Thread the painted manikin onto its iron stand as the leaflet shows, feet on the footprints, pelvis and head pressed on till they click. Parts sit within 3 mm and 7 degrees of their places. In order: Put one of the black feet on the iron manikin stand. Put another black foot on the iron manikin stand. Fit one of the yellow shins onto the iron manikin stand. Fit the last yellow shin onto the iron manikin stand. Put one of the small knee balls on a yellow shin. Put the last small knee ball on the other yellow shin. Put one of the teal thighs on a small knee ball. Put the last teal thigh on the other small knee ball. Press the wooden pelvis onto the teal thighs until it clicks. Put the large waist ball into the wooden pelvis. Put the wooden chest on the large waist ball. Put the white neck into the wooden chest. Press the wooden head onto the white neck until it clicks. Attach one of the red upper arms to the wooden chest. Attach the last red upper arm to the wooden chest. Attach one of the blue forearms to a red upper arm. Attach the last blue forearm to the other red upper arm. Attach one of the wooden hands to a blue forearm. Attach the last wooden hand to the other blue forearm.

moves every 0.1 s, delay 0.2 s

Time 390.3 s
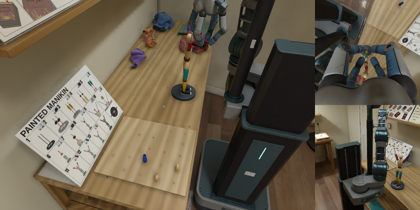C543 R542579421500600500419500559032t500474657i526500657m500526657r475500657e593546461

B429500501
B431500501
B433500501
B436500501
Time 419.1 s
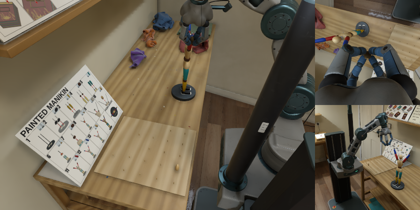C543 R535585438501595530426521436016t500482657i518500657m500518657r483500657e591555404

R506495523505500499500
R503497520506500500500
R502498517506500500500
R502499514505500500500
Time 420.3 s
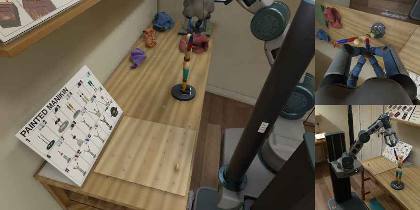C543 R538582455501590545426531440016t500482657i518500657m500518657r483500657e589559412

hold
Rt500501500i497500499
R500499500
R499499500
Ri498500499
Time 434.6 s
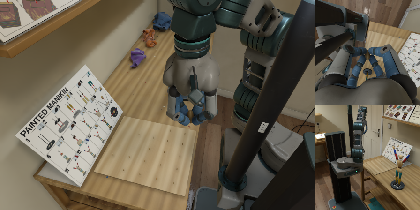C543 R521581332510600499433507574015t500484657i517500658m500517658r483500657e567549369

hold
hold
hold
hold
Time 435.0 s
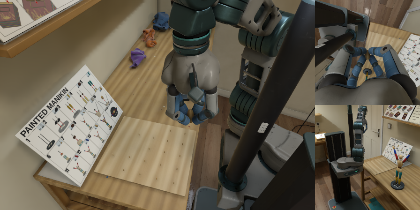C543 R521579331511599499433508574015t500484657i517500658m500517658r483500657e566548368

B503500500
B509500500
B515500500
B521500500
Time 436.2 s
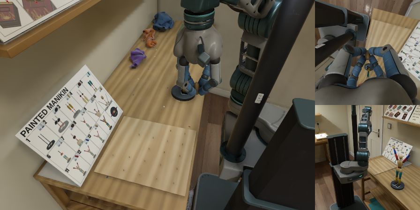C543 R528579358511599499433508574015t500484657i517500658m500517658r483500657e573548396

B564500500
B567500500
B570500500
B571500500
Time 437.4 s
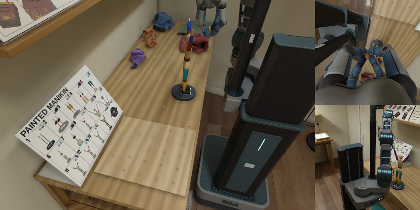C543 R553579449511599499433508574015t500484657i517500658m500517658r483500657e599548489

B559500500
B555500500
B550500499
B545500499
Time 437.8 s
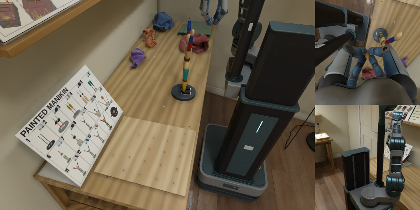C543 R559579472511599499433508574015t500484657i517500658m500517658r483500657e604548509

B541500500
B535500500
B529500500
B523500500
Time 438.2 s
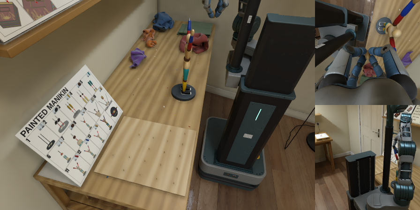C543 R565579492511599499433508574015t500484657i517500658m500517658r483500657e610548529

B517500500
B511500500
hold
hold
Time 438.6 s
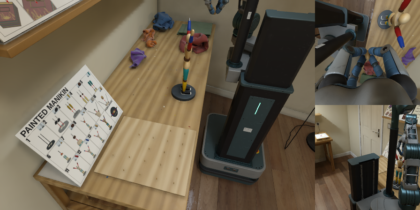C543 R568579502511599499433508574015t500484657i517500658m500517658r483500657e613548539

hold
hold
hold
R498499500499500500500
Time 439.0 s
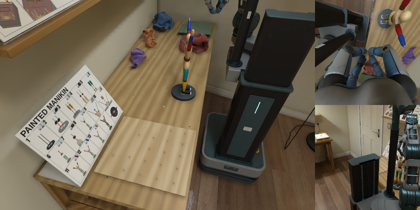C543 R568579503511599499433508574015t500484657i517500658m500517658r483500657e613548540

R495499500498500501500
R491500501496500502500
R487501502494500503500
R483501501492500504500
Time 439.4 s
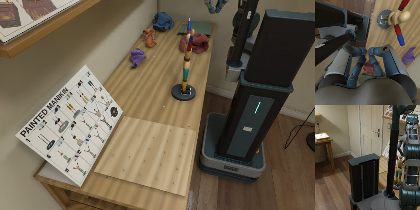C543 R567579503510599498433508574015t500484657i517500658m500517658r483500657e613549540

R480502501491501505500
R479502502491501505500
R480501503492500504500
R482501503492500504500
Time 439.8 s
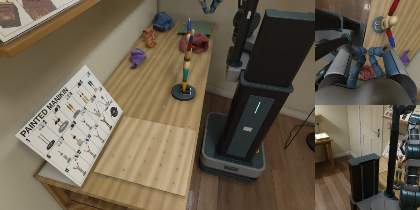C543 R560580503505599487433513573015t500484657i517500658m500517658r483500657e612549541

R483502502492500504500
R483502502493501503500
R481501502494501501500
R481502502494501501500
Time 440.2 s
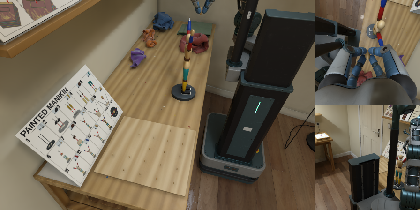C543 R551580504499596473432519571015t500484657i517500658m500517658r483500657e607552540

R482503501494501501500
R486502501495502501500
R487502501496501500500
R492503501497501500500
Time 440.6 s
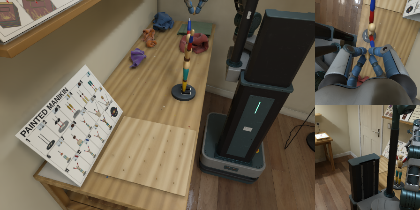C543 R544581504498594466433524570015t500484657i517500658m500517658r483500657e601556539

R496503501
hold
R500500500
hold
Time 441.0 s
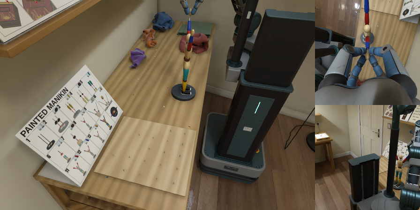C543 R540582505497592462434527570015t500484657i517500658m500517658r483500657e597558538

hold
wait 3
R501499500
hold
hold
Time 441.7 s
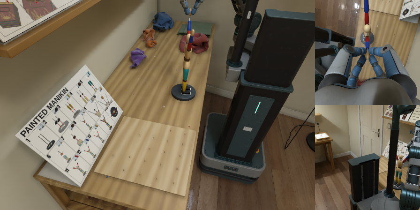C543 R540582505497592462434527570015t500484657i517500658m500517658r483500657e597558538

hold
R500500501500499500500
R499501501
R499501500501499501500
R500501499
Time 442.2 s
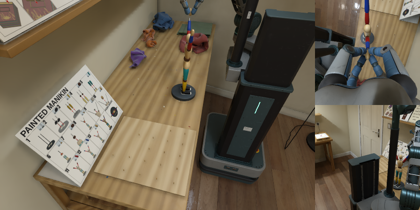C543 R540582505497592462434527570015t500484657i517500658m500517658r483500657e597558538

R501501499501499501500
R500502500501498501500
R499502499501498502500
hold
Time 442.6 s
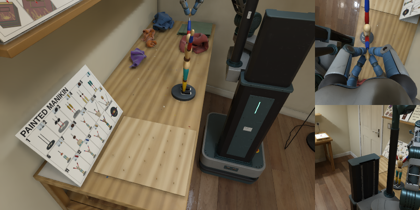C543 R540583505496593463432525569015t500484657i517500657m500517658r483500657e597558538

R500501499501499501500
hold
hold
hold
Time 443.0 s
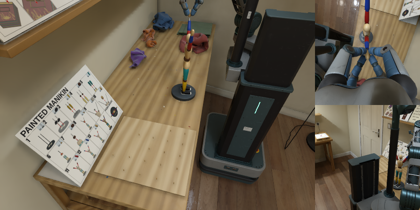C543 R539583504496593464430523568015t500484657i517500657m500517658r483500657e597558538

R501501500
hold
R501502499
R501503498
R500504498
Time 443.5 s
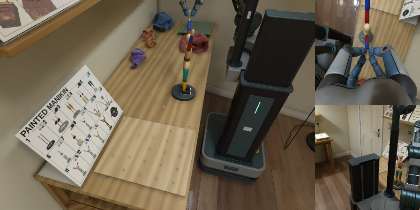C543 R539584504495593464430523568015t500484657i517500657m500517658r483500657e597558538

R499504498
R499503498
R500503498
R501503499
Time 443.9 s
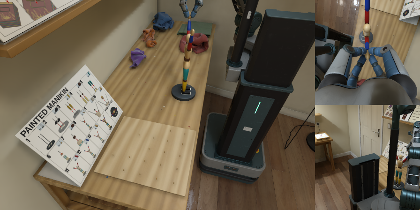C543 R539585503495593464430523568015t500484657i517500657m500517658r483500657e597559538

R501502499
hold
R500501500
hold
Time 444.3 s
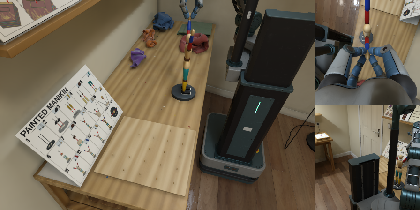C543 R539586503496593464430523568015t500484657i517500657m500517658r483500657e598559537

hold
R501499500
R502500500
hold
R502501500
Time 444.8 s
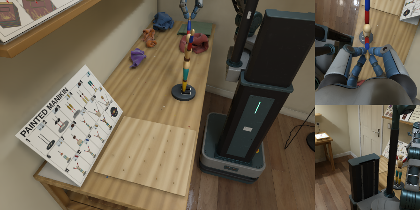C543 R539587503496593464430523568015t500484657i517500657m500517658r483500657e598559537

hold
R501500499
hold
hold
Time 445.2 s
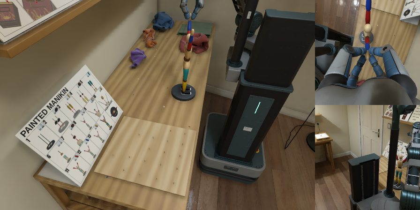C543 R540587503495593464430523568015t500484657i517500657m500517658r483500657e598559537

hold
Rt500501500i498500499m500497498r502500499
Ri499500500m500499500r501500500
Rt500499500i501500500m500501500r499500500
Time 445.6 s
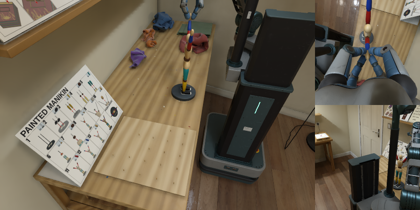C543 R540587503495593464430523568015t500484657i517500657m500517658r483500657e598559537

Rt500497500i503500500m500503500r497500500
Rt500494500i505500500m500505500r495500500
Rt500489500i511500500m500511500r489500500
Ri509500500m500509500r491500500
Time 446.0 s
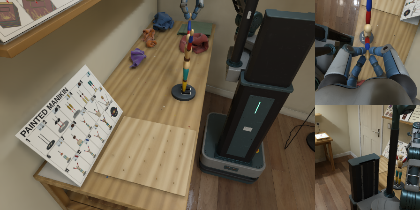C543 R540587503496593464430523568019t500482657i519500658m500519658r481500657e598559537

hold
hold
hold
hold
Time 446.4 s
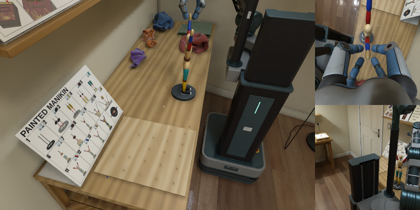C543 R540587503496593464430523568038t500472657i529500658m500529658r472500657e598559537

hold
R500497501t500499500i501500500m500501500r499500500
R500495503t500496500i504500500m500503500r496500500
R501492505501500499500
R501489507501501498500t500495500i505500500m500505500r495500500
R501488507
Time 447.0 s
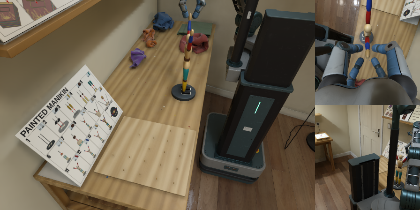C543 R540585503496593464430523568042t500469658i530500658m500530658r470500657e598559538

R501489506501501499500t500496500i504500500m500505500r496500500
R504491504r497500500
R508493502502500499500t500496500i505500500m500505500r495500500
R512495500504500499500
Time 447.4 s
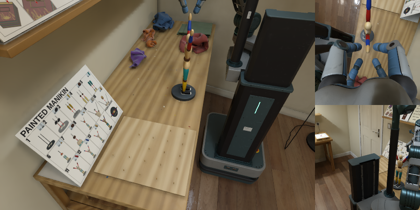C543 R541581506497594466432523569051t500465658i535500658m500535658r465500657e598556539

R516497499505500499500t500495500i505500500m500505500r495500500
R519498498506500500500
R522499500506500500500t500496500i504500500m500504500r496500500
R522499502505500499500r497500500
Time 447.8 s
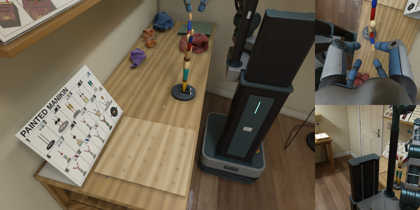C543 R547579506498596473432519571062t500459658i540500658m500540658r460500658e605552540

R521499505505500499500t500497500i503500500m500503500r497500500
R521499508505500500500
R524499511504500500500t500497500i503500500m500503500r497500500
R527500512504500499500m500502500
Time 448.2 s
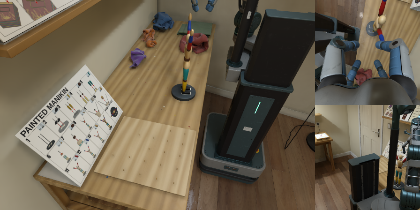C543 R556579509498598480432513572069t500456658i543500658m500544658r457500658e614549544

R529500513505500499500t500497500i503500500m500503500r497500500
R531499513506500499500m500502500
R531497514506500499500t500498500i503500500m500503500r497500500
R528498515505500499500m500502500
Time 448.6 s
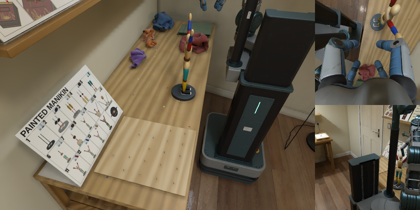C543 R566579513499599486432509573074t500454658i546500658m500546658r454500658e623547549

R524499514504500499500t500498500i503500500m500502500r497500500
R520500511503500499500m500502500r498500500
R516500507503500499500m500501500
R511500505m500501500
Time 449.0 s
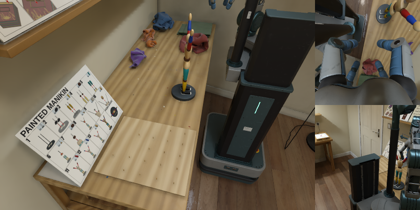C543 R578578520499600494432504573078t500452658i548500658m500548658r452500658e633545556

R508499503501500500500
hold
hold
R500500500
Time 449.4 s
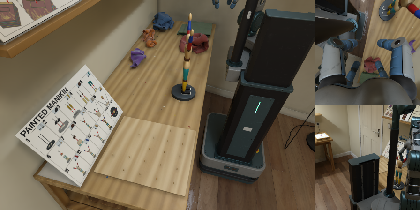C543 R582578522499600496432502574079t500451658i549500658m500549658r451500658e637545558

hold
hold
hold
hold
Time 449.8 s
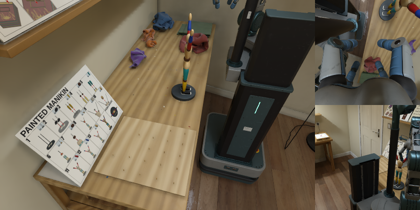C543 R582578522499600496432502574079t500451658i549500658m500549658r451500658e638545559

hold
hold
hold
hold
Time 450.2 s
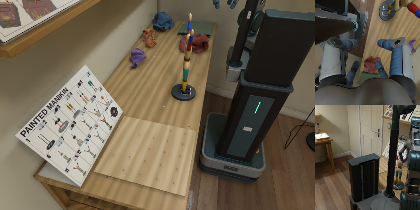C543 R582578522499600496432502574079t500451658i549500658m500549658r451500658e638545559

hold
hold
hold
hold
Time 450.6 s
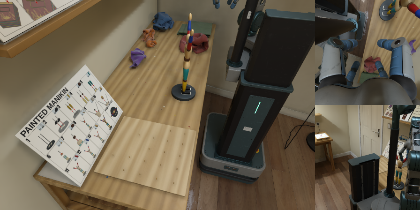C543 R582578522499600496432502574079t500451658i549500658m500549658r451500658e638545559

done
